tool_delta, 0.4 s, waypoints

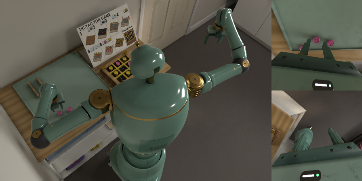R 538 1093 1055, 0 100 1, 100 0 6, 75. L -404 1316 672, 1 100 0, 90 -1 43, 41. Base. Camera 1386, 5 85 53, 100 -5 0

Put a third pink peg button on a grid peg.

R501500500 L492499528501500501500 B500500500
